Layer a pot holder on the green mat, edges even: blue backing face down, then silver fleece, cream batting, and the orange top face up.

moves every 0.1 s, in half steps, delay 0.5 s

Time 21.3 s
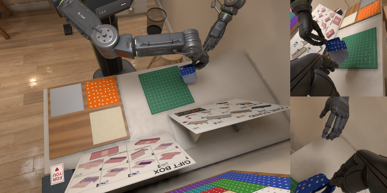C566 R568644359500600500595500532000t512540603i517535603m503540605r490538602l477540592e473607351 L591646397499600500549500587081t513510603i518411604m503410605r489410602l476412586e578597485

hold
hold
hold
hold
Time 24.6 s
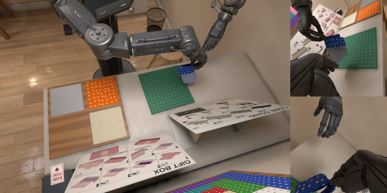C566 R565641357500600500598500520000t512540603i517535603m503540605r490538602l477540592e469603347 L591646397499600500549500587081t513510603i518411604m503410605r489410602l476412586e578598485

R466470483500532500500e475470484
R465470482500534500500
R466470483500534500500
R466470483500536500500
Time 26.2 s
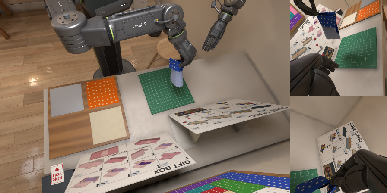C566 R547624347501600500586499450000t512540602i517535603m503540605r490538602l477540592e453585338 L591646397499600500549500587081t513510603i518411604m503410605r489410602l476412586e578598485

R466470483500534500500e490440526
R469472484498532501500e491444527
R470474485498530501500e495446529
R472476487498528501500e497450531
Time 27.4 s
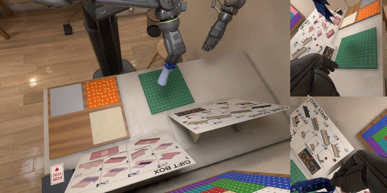C566 R534612339500600500549500413000t512541602i517534602m503541605r490538602l477540592e446558348 L591646397499600500549500587081t513510603i518411604m503410605r489410602l476412586e578597485

hold
hold
hold
hold
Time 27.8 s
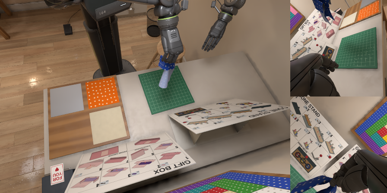C566 R531610338500600500541500409000t512542602i517532601m503542605r490538602l477540592e446555350 L591646397499600500549500587081t513510603i518411604m503410605r489410602l476412586e578597485

hold
hold
hold
hold
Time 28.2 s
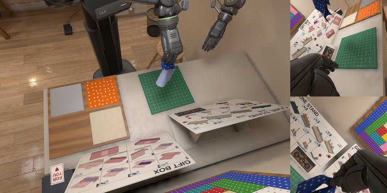C566 R531610338500600500540500408000t512542602i517532601m503542605r490538602l477540592e446555350 L591646397499600500549500587081t513510603i518411604m503410605r489410602l476412586e578597485

hold
hold
hold
hold
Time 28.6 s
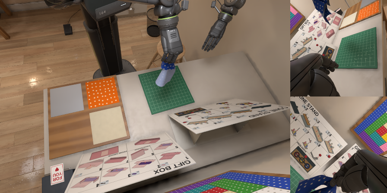C566 R531610338500600500540500408000t512543602i517532601m503542605r490538602l477540592e446555350 L591646397499600500549500587081t513510603i518411604m503410605r489410602l476412586e578597485

hold
hold
hold
hold
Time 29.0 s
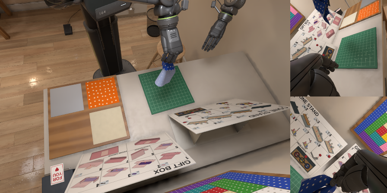C566 R531610338500600500540500408000t512543601i517532601m502541605r490538602l477540592e446554350 L591646397500600500549500587081t513510603i518411604m503410605r489410602l476412586e578597485

hold
hold
hold
hold
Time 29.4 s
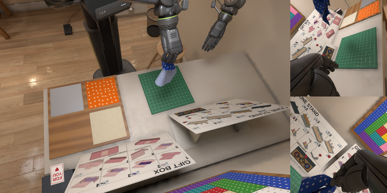C566 R531610338500600500540500408000t512543601i517532601m502541605r490538602l477540592e446554350 L591646397500600500549500587081t513510603i518411604m503410605r489410602l476412586e578597485

hold
hold
hold
hold
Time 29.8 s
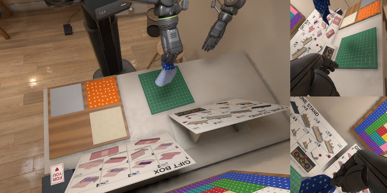C566 R531610338500600500540500408000t512543601i517532601m502541605r490538602l477540592e446554350 L591646397499600500549500587081t513510603i518411604m503410605r489410602l476412586e578597485

hold
hold
hold
hold
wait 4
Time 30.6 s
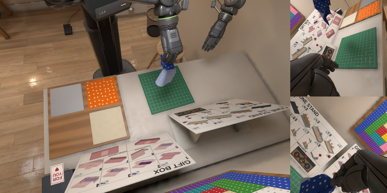C566 R531610338500600500540500408000t512543601i517532601m502541605r490538602l477540592e446554350 L591646397499600500549500587081t513510603i518411604m503410605r489410602l476412586e578597485

hold
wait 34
L492498496498496504500t500499500i500501500m500502500r500502500l500501501
L487498493496492511500t500493501i500507501m500507500r500507500l500505503
L481498489495486517500t500489501i500512501m500512500r500512500l500509504
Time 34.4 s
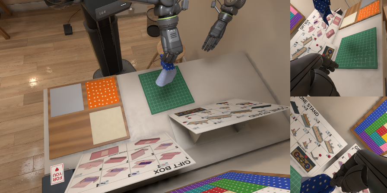C566 R531610338500600500540500408000t512543601i517532601m502541605r490538602l477540592e446554350 L591646397499600500549500587081t513510603i518411604m503410605r489410602l476412586e578597485

L479498486493484521500t500485501i500514501m500512500r500512500l500509504
L476498486493482523500t500487500i500512500m500512500r500512500l501508503
L475498484492480525500t500488500i500511500m500512500r500512500l500509502
L473498483491480527500t500488500i500511500m500512500r500512500l500513501
L474498480490478529500t500495500i500501500m500501500r500506500l500507500
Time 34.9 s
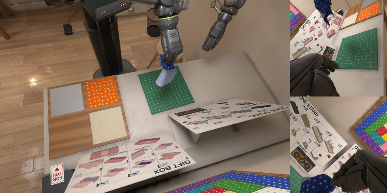C566 R531610338500600500540500408000t512543601i517532601m502541605r490538602l477540592e446554350 L591646397498600499547502588081t513508604i518414605m503413605r490413602l476414587e578598485

L471500480489476532500t501480496i500509498m500504499r500505500l500505500
L470500478489476532500t500499500i500504500m500505500r500503500l500502500
L468500479491474533500t499500500m500505500r500503500l500503500
L467498478489474534500t500499500i500501500m500501500
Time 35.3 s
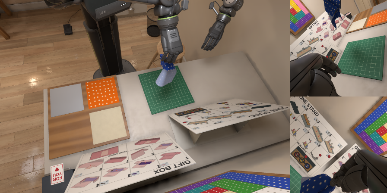C566 R531610338500600500540500408000t512543601i517532601m502541605r490538602l477540592e446554350 L587646394486599495538510592049t513492605i518430606m503429605r490429602l477425591e578599485

L466498476487472536500t500502500i500499500m500501500
L463498476487472536500i500499500
L463500476489472537500i500499500
L463500476487472538500
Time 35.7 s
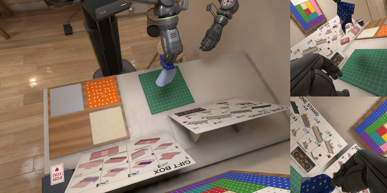C566 R531610338500600500540500408000t512543601i517532601m502541605r490538602l477540592e446554350 L583646391473596489526519595029t513478603i518438605m503434605r490436602l477434592e578600486

L462500474487470538500
L460500476487470538500
L460500476487470538500
L460502476487470538500
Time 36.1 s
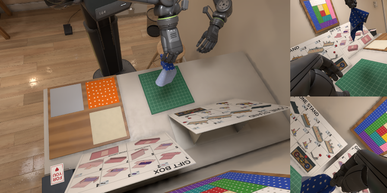C566 R531610338500600500540500408000t512543601i517532601m502541605r490538602l477540592e446554350 L577646387457587477506528596030t513481604i518439605m503438605r490438602l477436592e578602488

L458504477488470540500
L457504475488470540500
L459502474488470540500
L460502476487468538500
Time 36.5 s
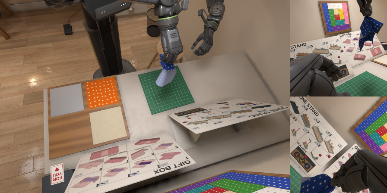C566 R531610338500600500540500408000t512543601i517532601m502541605r490538602l477540592e446555350 L571646382444575464485534593031t513482604i518439605m503439605r490438602l477436592e577605489

L461502477487470538500
L461502477487470538500
L461502477487470538500
L463502479489470537500
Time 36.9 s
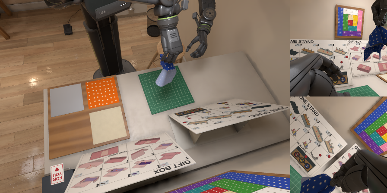C566 R531610338500600500540500408000t512543601i517532601m502541605r490538602l477540592e446555350 L565646378437559450463534587031t513482604i518439605m503439605r490438602l477436592e576610490

L463504479489472534500
L465504479489474534500e467576488
L465504479489474532500
L467504481489476532500e472560481
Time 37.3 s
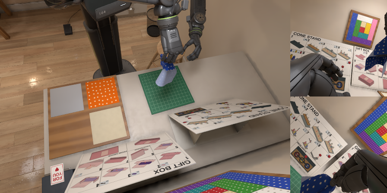C566 R531610338500600500540500408000t512543601i517532601m502541605r490538602l477540592e446555350 L559646373436542436443529577031t513482604i518439605m503439605r490438602l477436592e573621492

L468502482490476529500
L468500482490478529500e478546476
L469500484490480526500
L470500485492482525500
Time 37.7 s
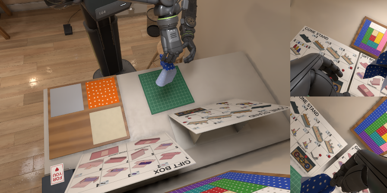C566 R531610338500600500540500408000t512543601i517532601m502542605r490538602l477540592e446554350 L554646369439526425427521566031t513482604i518439605m503439605r490438602l477436592e569634491

L473502486492484522500
L474500487495486519500
L483500491496490514500
L488498494498494507500
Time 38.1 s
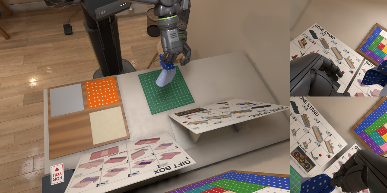C566 R531610338500600500540500408000t512543601i517532601m502542605r490538602l477540592e446555350 L550647366447512416417511554031t513482604i518439605m503439605r490438602l477436592e564643488

hold
hold
hold
hold
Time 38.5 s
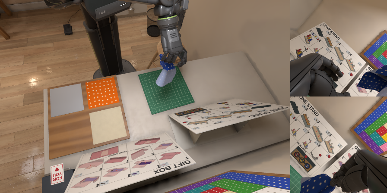C566 R531610338500600500540500408000t512543601i517532601m502541605r490538602l477540592e446555350 L546646363454502411411502546031t513482604i518439605m503439605r490438602l477436592e560650485

hold
hold
L496498498
hold
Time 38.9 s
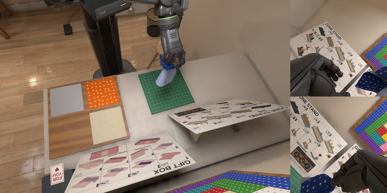C566 R531610338500600500540500408000t512543601i517532601m502541605r490538602l477540592e446555350 L545646363456500410410500544031t513482604i518439605m503439605r490438602l477436592e559652484

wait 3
L500498497500504500500
L505498491500506500500
L508498484500512500500
L507498477500514500500
L510498471500516500500e524480473
L512498470500518500500
